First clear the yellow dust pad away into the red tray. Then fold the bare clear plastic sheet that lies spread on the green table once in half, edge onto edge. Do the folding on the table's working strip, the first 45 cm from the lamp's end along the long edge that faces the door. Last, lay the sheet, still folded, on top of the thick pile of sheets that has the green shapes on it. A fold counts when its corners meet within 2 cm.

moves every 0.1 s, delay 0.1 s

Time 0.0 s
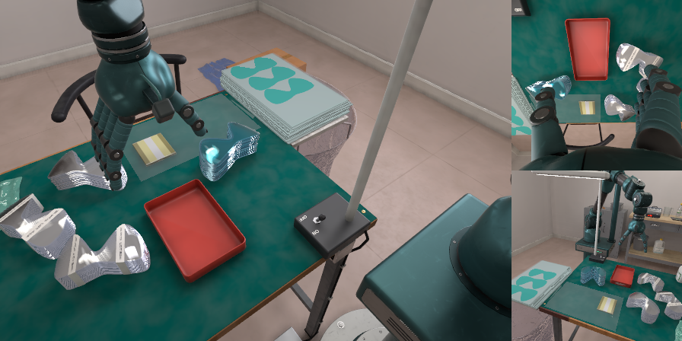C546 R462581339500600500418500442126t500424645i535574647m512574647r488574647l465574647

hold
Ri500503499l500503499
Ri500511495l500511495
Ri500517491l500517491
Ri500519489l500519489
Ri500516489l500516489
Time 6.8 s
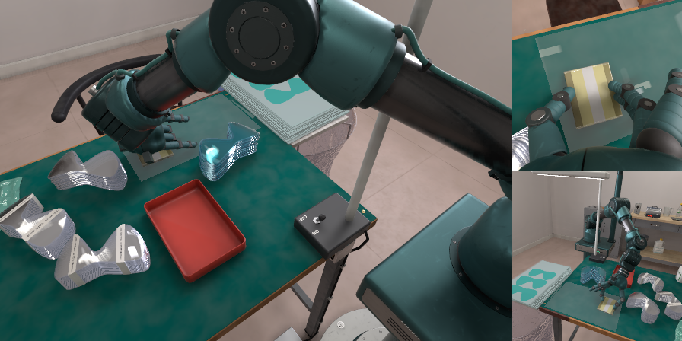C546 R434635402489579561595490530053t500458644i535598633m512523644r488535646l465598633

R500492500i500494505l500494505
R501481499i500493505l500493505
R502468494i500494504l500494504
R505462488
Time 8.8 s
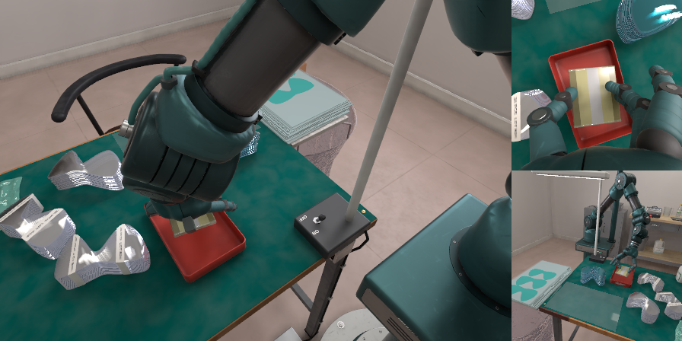C546 R468623343491588547594492533050t500461644i535579644m512520644r488536647l465579644

R502521497
R501517500
R500510500
hold
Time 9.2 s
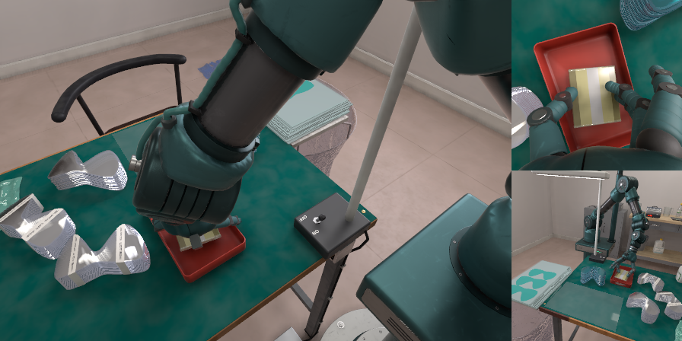C546 R469632342491588547594492533050t500461644i535579644m512520644r488536647l465581643

hold
hold
Rt500509499i500501500m500502501r500488498l500498501
Rt500503500i500510495m500511502r500496499l500505497
Rt500496501i500518490m500520503r500505500l500511494
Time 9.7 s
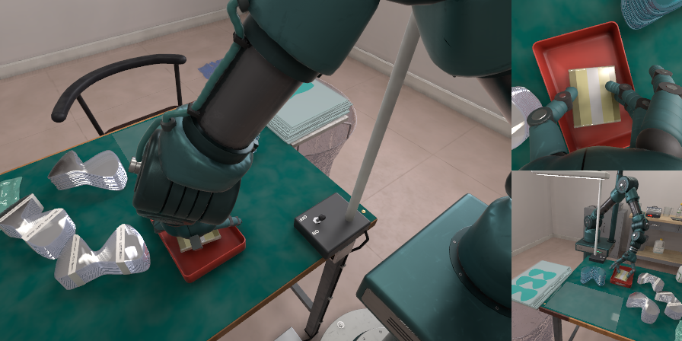C546 R468632341491588546594492533050t500461644i535580644m512521644r488536647l465582643

Rt500493500i500517489m500521502r500508500l500519488
Ri500512491l500516489
Rt500495500i500504496l500510492
Ri500504496
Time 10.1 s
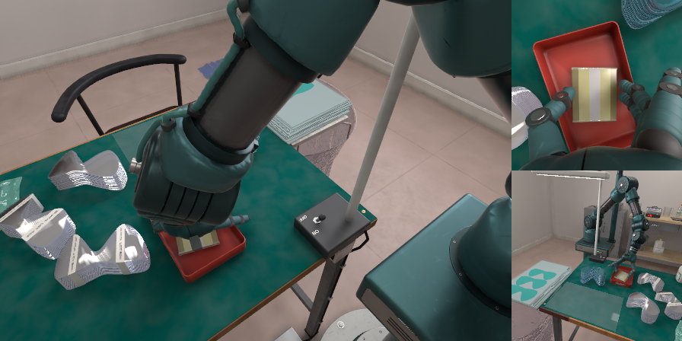C546 R468632341491588546594492533069t500456644i535596635m512542647r488543647l465601631

Ri500503497
R500495500i500504497
R500485500
R500472500
R500462499i500504496
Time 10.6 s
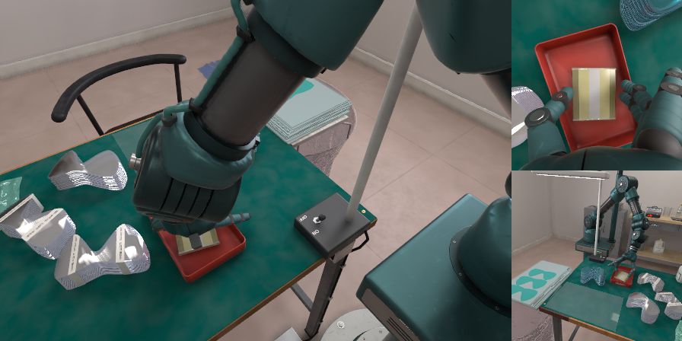C546 R468629341491588546594492533071t500454644i535597634m512544647r488544647l465601631

R504455496499499499500i500504496
R509452492498498498500
R517455488496494497500i500502498
R526461484494489495500
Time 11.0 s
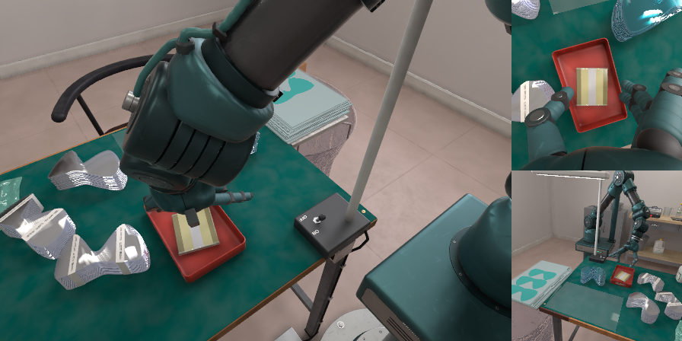C546 R470611340491589545594492534072t500454644i535599633m512544647r488544647l465601631

R534468481491485493500
R539475478490482492500i500505496
R543481477489481492500
R544486476489480492500i500504496
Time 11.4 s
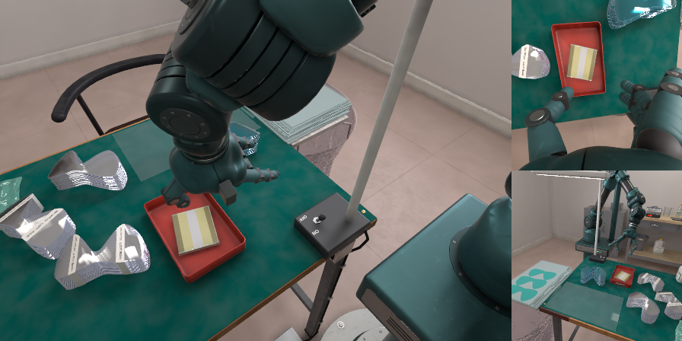C546 R483597332491594533584489554072t500454644i535598634m512544647r488544647l465601631

R542489477489480493500i500503497
R539492478490481494500i500503497
R532495483492485495500
R524496487494489496500
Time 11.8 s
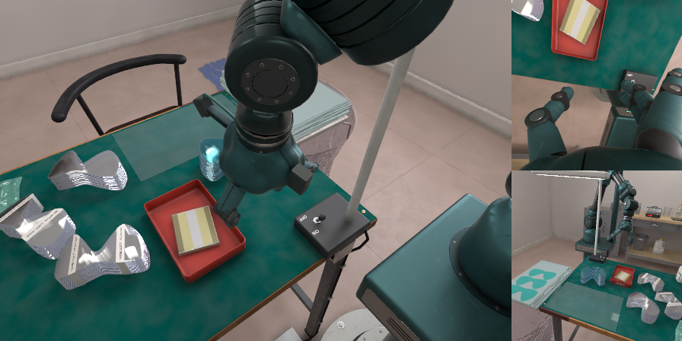C546 R501592321493598517564492576072t500454644i535599632m512544647r488544647l465601631

R513498492496494498500
R506499497i500504496
hold
R500501500
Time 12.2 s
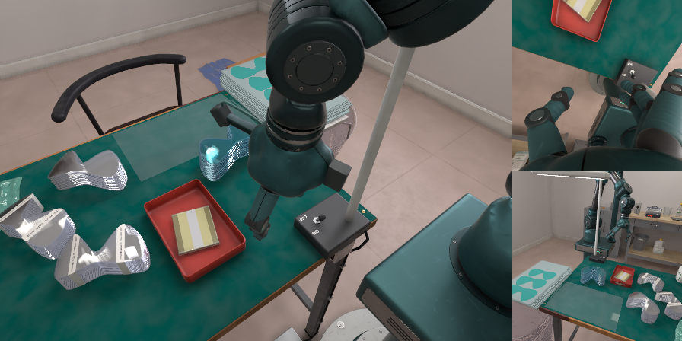C546 R508591318494599510555494583072t500454644i535600632m512544647r488544647l465601631

hold
Rt500498500i500503497m500502500r500502500l500501498
Rt500490503i500497503m500509502r500509502l500495504
Rt500482503i500489508m500519502r500515502l500488509
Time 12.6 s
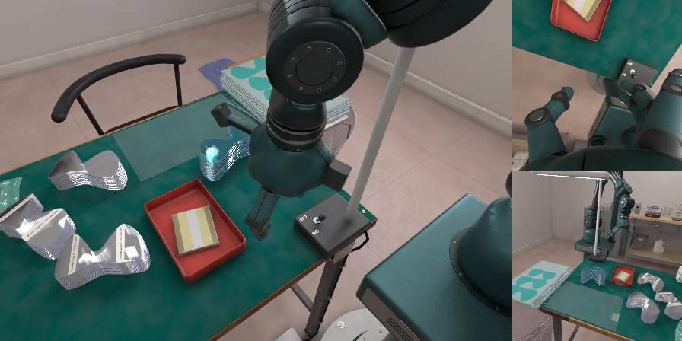C546 R508591318494599510556495583072t500454644i535600632m512544647r488544647l465600631

Rt500474500i500481512m500521500r500524500l500482511
Rt500477498i500483510m500520498r500517499l500485508
Ri500484507m500513498r500512498
Rr500507499
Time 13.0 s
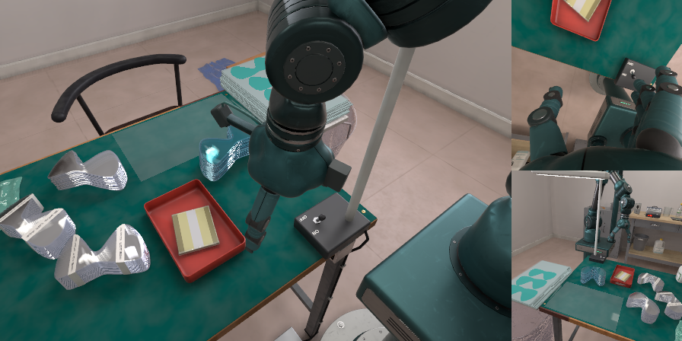C546 R508591318495599510556495583116t500432647i535583643m512567648r488567648l465579646

Rr500505499
Rl500504497
R505497499499499499500t500502499i500496500m500496500r500496499l500497498
R515492497498498498500t500506500i500492501m500493500r500493500l500494498
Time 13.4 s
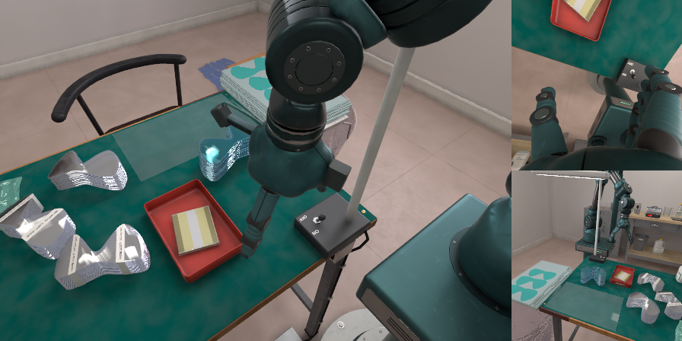C546 R508591318495599510556495583126t500424645i535574646m512574647r488574647l465573649

R527486496497496497500t500509500i500490501m500490500r500490500l500490498
R538482494496494497500t500510500i500490500m500490500r500490500l500493498
R545480493495493496500t500509500i500489500m500490500r500490500l500493499
R549480493494492495500t500508499i500489499m500490499r500490499l500492499
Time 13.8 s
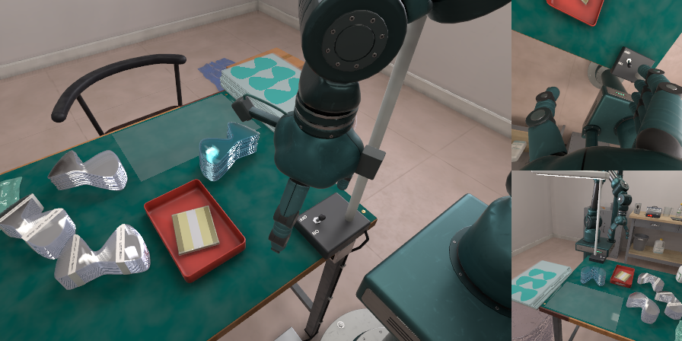C546 R518586316497600506551496586112t500433645i535563647m512563647r488563647l465563647

R551481494494491495500t500507499i500490500m500490500r500490500l500490500
R553482495495490496500t500507499i500496500m500496500r500496500l500496500
R553482498496488497500t500507499i500497500m500496500r500497500l500495500
R552483502497486497500t500501500m500498500l500499500
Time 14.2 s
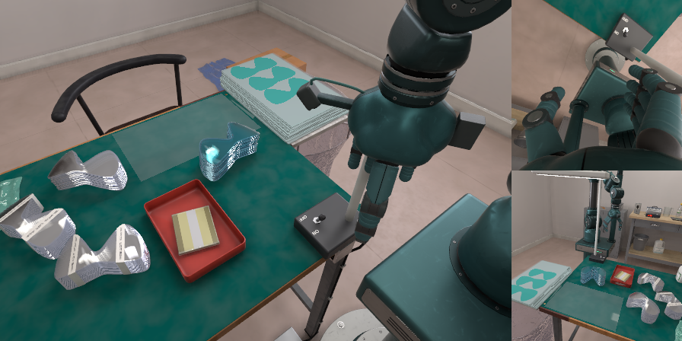C546 R540578313503600498539500592093t500441645i535552647m512552647r488552647l465554647

R551482509498483499500t500509501i500493500m500493500r500493500l500494500
R547481518500480501500t500500499i500499500m500499500r500499500l500498500
R540480527503478503500t500503499
R529482533505477503500t500507500i500499500m500499500r500499500l500497500
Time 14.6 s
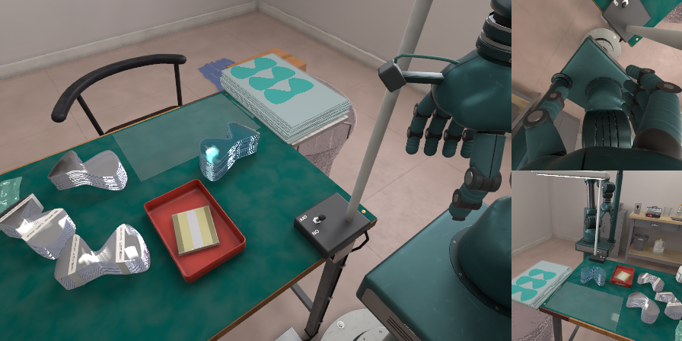C546 R561570316503600497516503599084t500446645i535548647m512548647r488548647l465550647

R520483537507476503500t500502500i500501500m500501500r500501500l500501500
R514485540508475502500l500501500
R511488541509474501500i500502500l500501500
R507494541509473499500
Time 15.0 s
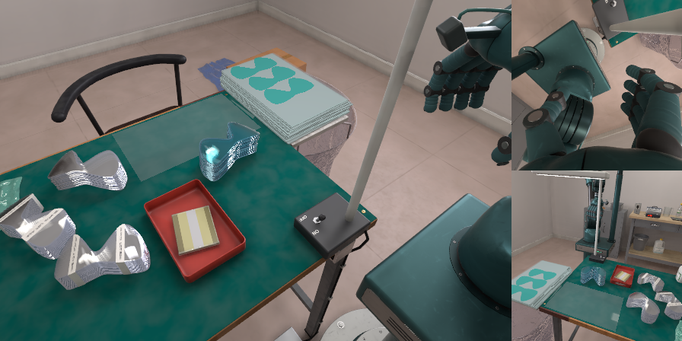C546 R571563331498600505481495598083t500448645i535549647m512549647r488549647l465550647

R505499541509472497500
R503505539508471495500
R501509536507471494500
R498512535506470493500
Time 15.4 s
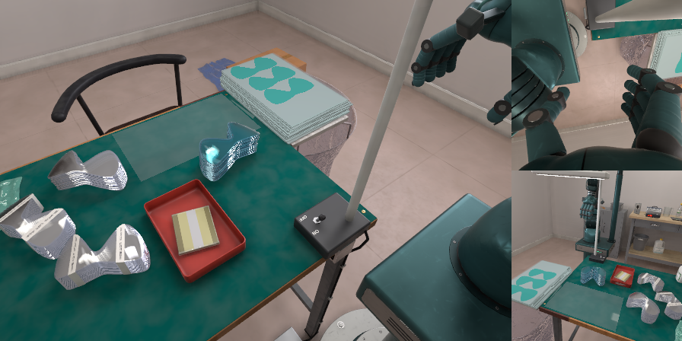C546 R573562347496599514444486582084t500448645i535550647m512549647r488550647l465550647

R495514535504470493500
R491515535503471493500
R488516536502471494500
R484516539500471494500
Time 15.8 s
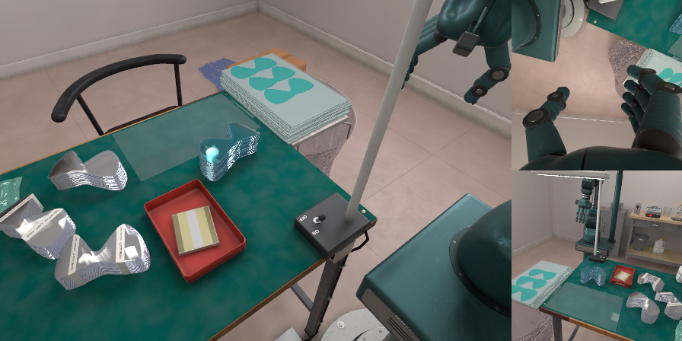C546 R571568362499598519414489549084t500448645i535550647m512549647r488550647l465550647

R480515543499471494500
R476514545498473495500
R473513546498476496500
R471513547497479497500
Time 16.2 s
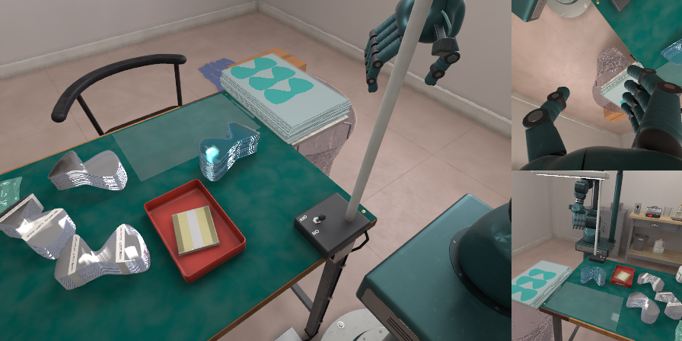C546 R563574379500599516401498510084t500448645i535550647m512549647r488550647l465550647

R470513546497481498500
R470514545497483498500
R469515545497483498500
R470516543497484499500
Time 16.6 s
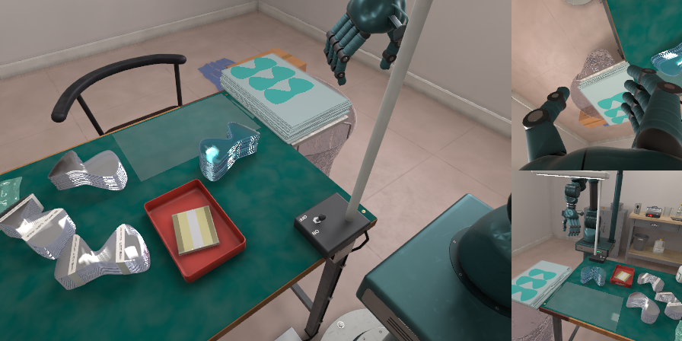C546 R551580399500599511402502481084t500448645i535550647m512549647r488550647l465550647

R470519543497486500500
R470522543497486500500
R470523541497486499500
R472524538497487499500
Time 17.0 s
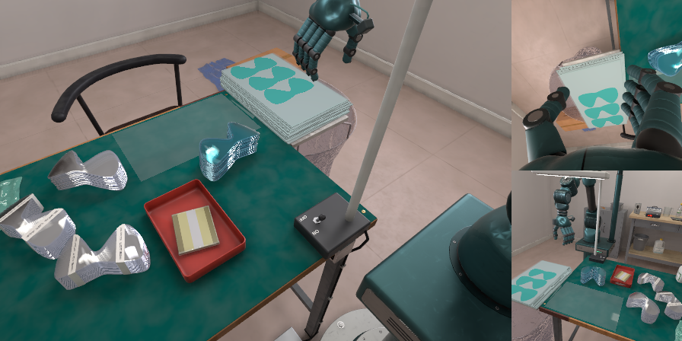C546 R538588417499600505408502460084t500448645i535550647m512549647r488550647l465550647

R475524533497489500500
R481521526498491500500
R487515518499494500500
R493507509500497501500
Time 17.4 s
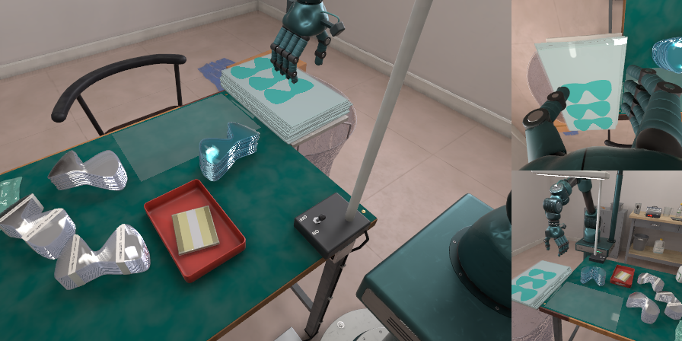C546 R528598431500600500416500445084t500448645i535550647m512549647r488550647l465550647

hold
R500500500
R500500500500500500500
hold
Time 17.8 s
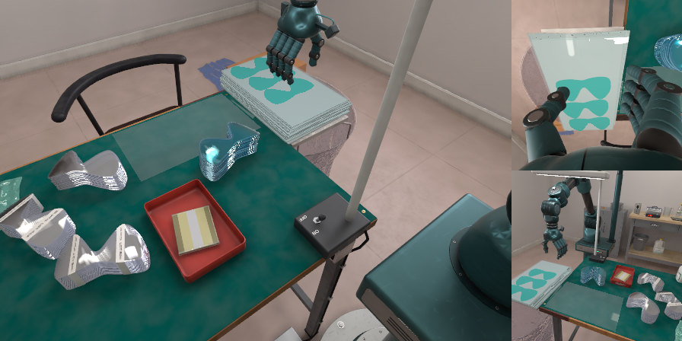C546 R526600434500600500418500443084t500448645i535550647m512549647r488550647l465550647

hold
R499500500
R495500501
R490501502499500501500
R483501502498501502500
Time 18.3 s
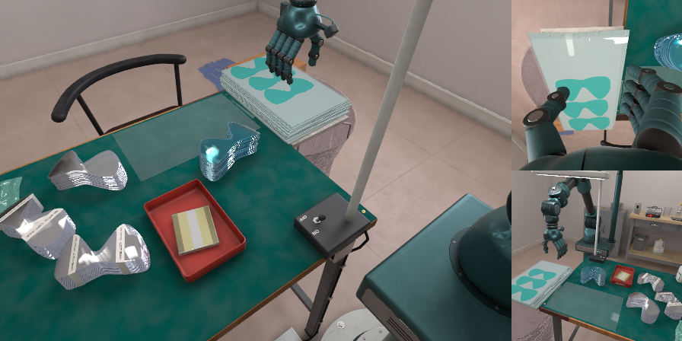C546 R525600434500600500418500443084t500448645i535550647m512549647r488550647l465550647

R477501503498501503500
R472502504498501503500
R468502504497501504500
R464502504497502504500
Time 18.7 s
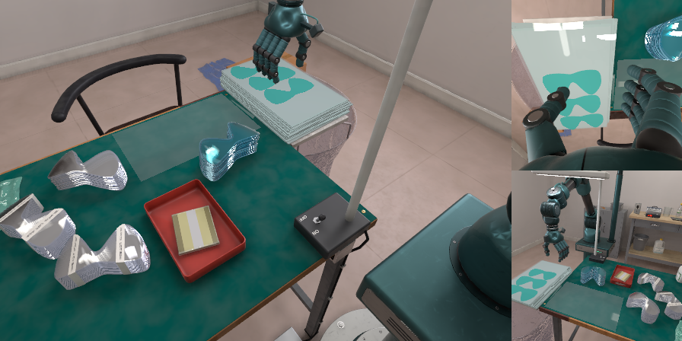C546 R516600435496600497417495444084t500448645i535550647m512549647r488550647l465550647

R461502503496502504500
R458503501496501504500
R457503500495500504500
R457504498495500503500
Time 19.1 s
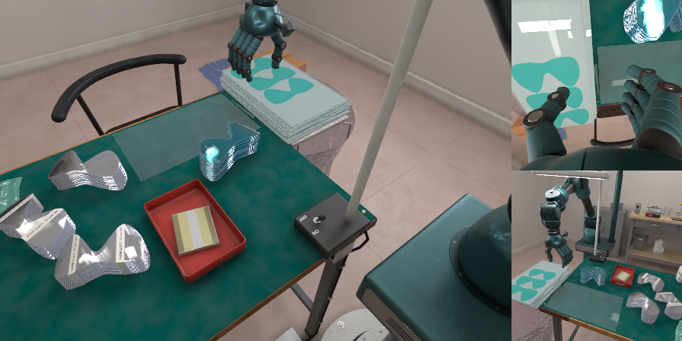C546 R500601436491599492417488446084t500448645i535550647m512549647r488550647l465550647

R457505497496500502500
R457506495496500502500
R460507494496500501500
R464509492497500500500
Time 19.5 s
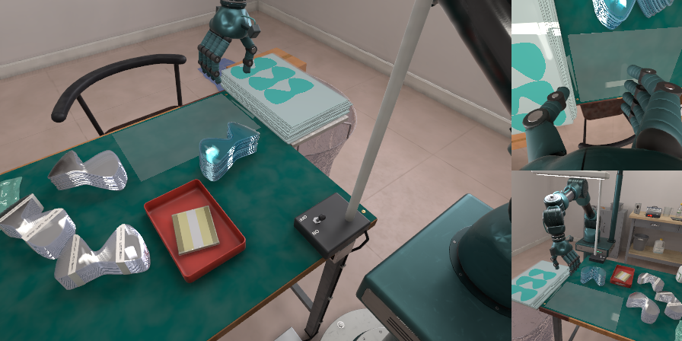C546 R481603435488598486417482447084t500448645i535550647m512549647r488550647l465550647

R466510490498499499500
R470511490498499499500
R473512490499498498500
R477514490500499498500
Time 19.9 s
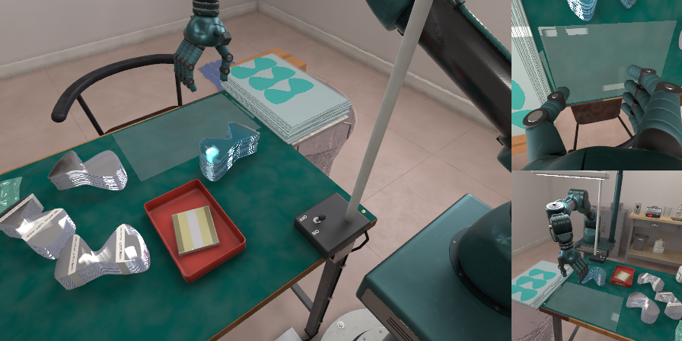C546 R467607431490598482417482447084t500448645i535550647m512549647r488550647l465550647

R480515489501499498500
R483515489502499497500
R486515491504499497500
R488515492505499498500
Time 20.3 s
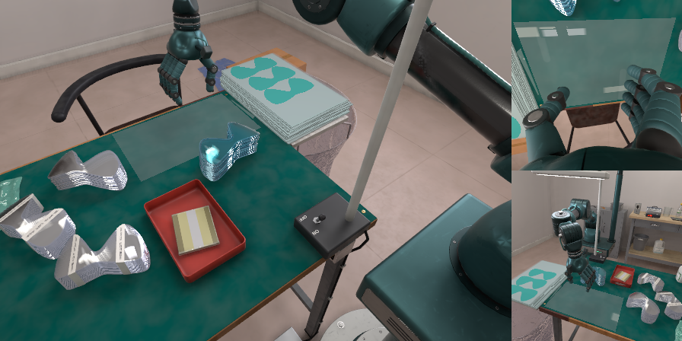C546 R458613427495598483418486445084t500448645i535550647m512549647r488550647l465550647

R491514493506499498500
R492514494506499498500
R493512494506499498500
R499500500500500500500
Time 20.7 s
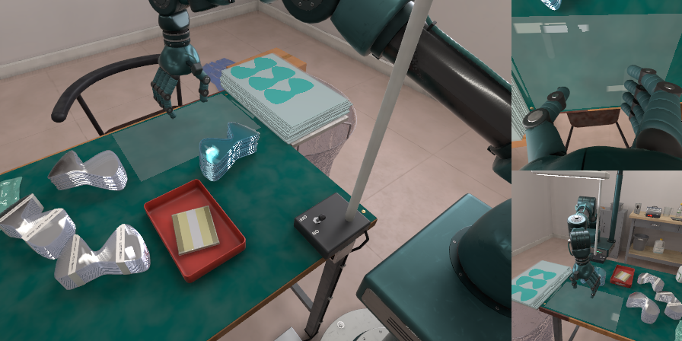C546 R454619424498599489418492444084t500448645i535550647m512549647r488550647l465550647

hold
R500501499
R500500499
hold
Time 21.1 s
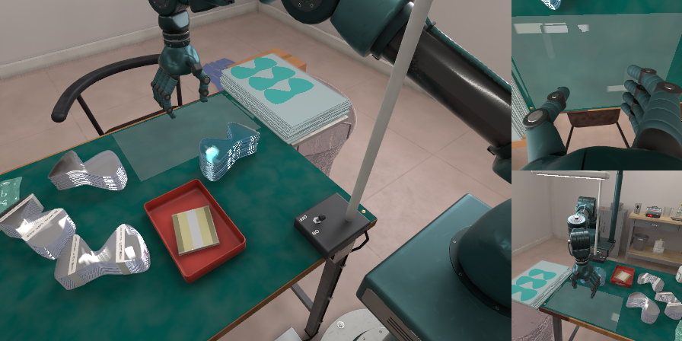C546 R454619424498599489418492444084t500448645i535550647m512549647r488550647l465550647

R501500501
R503500504
R505500506
R506500506
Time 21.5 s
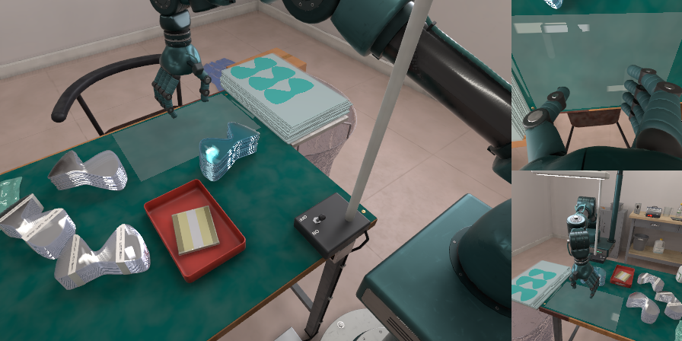C546 R455619425498599489418492444084t500448645i535550647m512549647r488550647l465550647

hold
hold
hold
hold
R507500508501500499500
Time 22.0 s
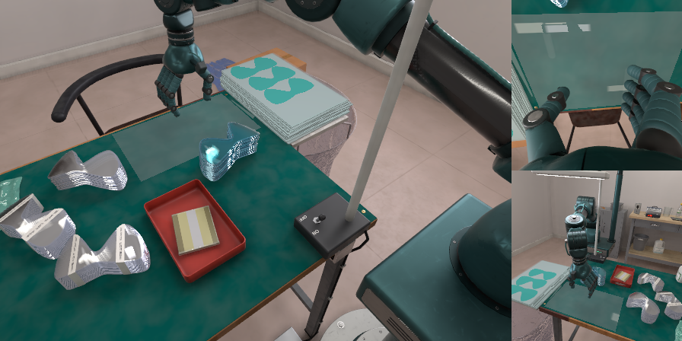C546 R456619426498599489418492444084t500448645i535550647m512549647r488550647l465550647

R514500517502501497500
R523500526502501495500
R530500529501501493500
R537499527498501491500
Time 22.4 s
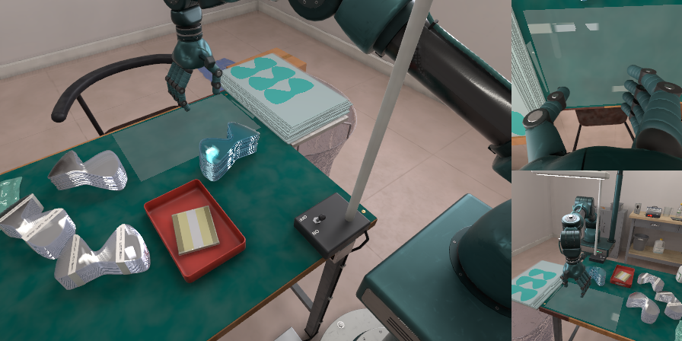C546 R464619434502600491417497444084t500448645i535550647m512549647r488550647l465550647

R538499520495501489500
R534499507492501488500
R525498494490500488500
R519497487489499487500
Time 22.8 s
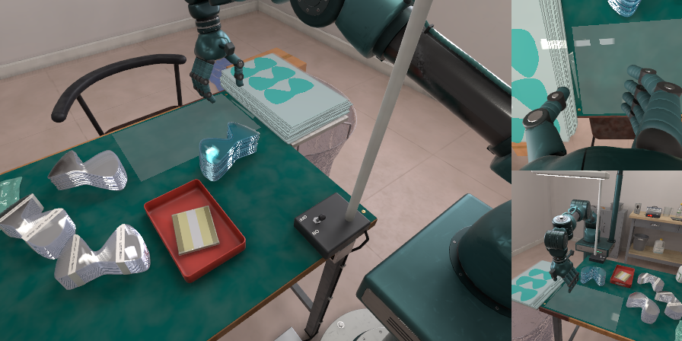C546 R479618440517597482416505445084t500448645i535550647m512549647r488550647l465550647

R514498487490498487500
R507501493495497490500
R502505500500497493500
R495508506505498497500
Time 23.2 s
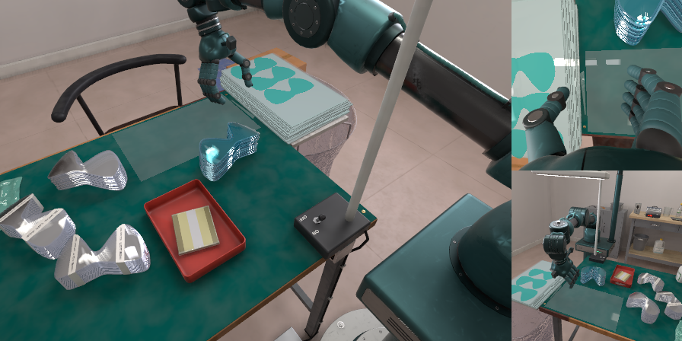C546 R484617436532591473419511442084t500448645i535550647m512549647r488550647l465550647

R489510510508498502500
R484510511509499506500
R481510510509499508500
R480508508509499510500
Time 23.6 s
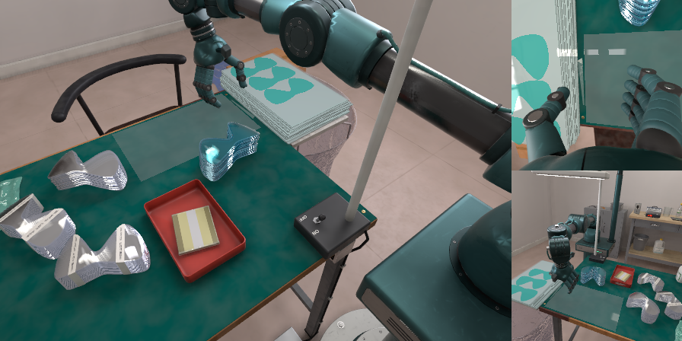C546 R479621441529594485420515442084t500448645i535550647m512549647r488550647l465550647

R481507505508500510500
R483503503506500510500
R484502501505500510500
R488500500504500510500
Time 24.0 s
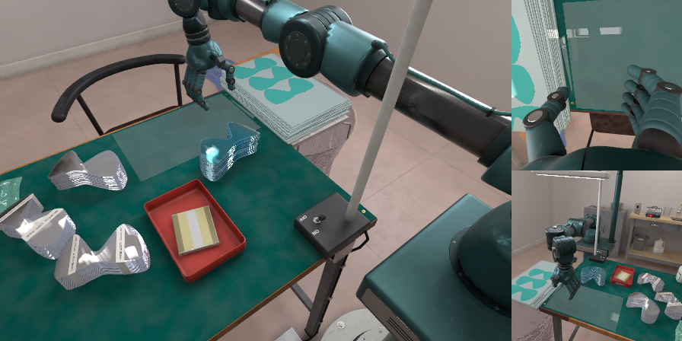C546 R471624443516599496419511442084t500448645i535550647m512549647r488550647l465550647

R491501498503500508500
R494500498502500506500
R496499498501499504500
R499499499500500502500
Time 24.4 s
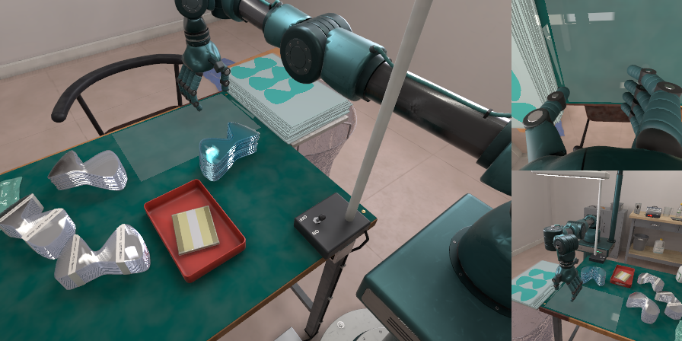C546 R467624442505600501418505443084t500448645i535550647m512549647r488550647l465550647

R500500499499500501500
hold
hold
R494503492
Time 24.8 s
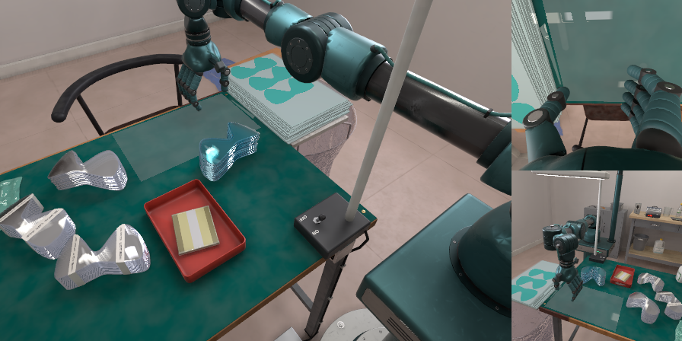C546 R467624442504600500418503442084t500448645i535550647m512549647r488550647l465550647

R488507483500500501500
R484510476500500502500
R484511473500500502500
R483510472499500502500
